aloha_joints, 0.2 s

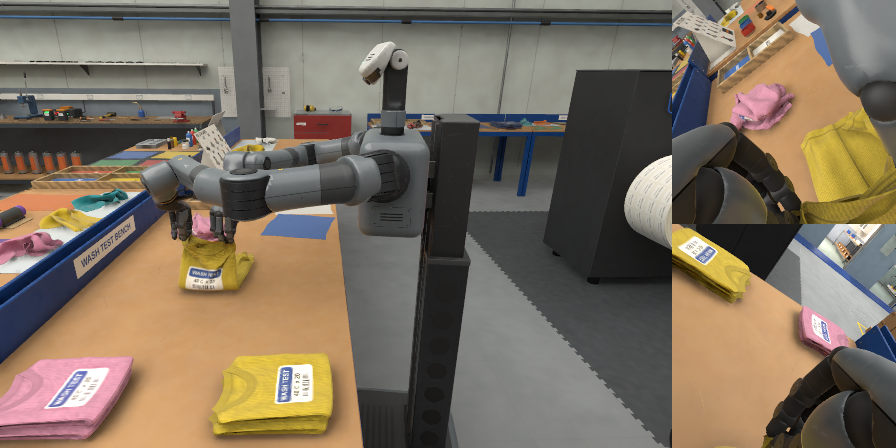R joints 64 46 -61 114 82 -57 -6, 495 66 159, 1 4 -100, 13 99 4, 0, tips 16 45 121, 24 56 124, 6 56 124, -13 51 121. L joints 76 54 -69 88 109 -57 -34, 629 73 158, 0 0 -100, -23 97 0, 0, tips 16 -44 121, 24 -57 124, 6 -56 124, -13 -52 121. Torso joints 649. Base. Camera 78 1122 606, 10 -93 -35, -99 -11 1
[1.320, 0.940, -1.209, 1.535, 1.905, -0.988, -0.596, 0.00, 0.016, -0.044, 0.121, 0.024, -0.057, 0.124, 0.006, -0.056, 0.124, -0.013, -0.052, 0.121, 1.119, 0.796, -1.056, 1.991, 1.433, -0.998, -0.102, 0.00, 0.016, 0.045, 0.121, 0.024, 0.056, 0.124, 0.006, 0.056, 0.124, -0.013, 0.051, 0.121, 0.649, 0.000, 0.000, 0.000]

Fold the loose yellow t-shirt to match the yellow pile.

[1.342, 0.876, -1.223, 1.516, 1.865, -0.969, -0.532, 0.00, 0.021, -0.067, 0.109, 0.024, -0.040, 0.117, 0.006, -0.048, 0.120, -0.013, -0.053, 0.121, 1.067, 0.884, -1.017, 2.031, 1.488, -0.977, -0.175, 0.00, 0.021, 0.068, 0.108, 0.023, 0.039, 0.117, 0.006, 0.047, 0.120, -0.013, 0.051, 0.121, 0.651, 0.000, 0.000, 0.000]
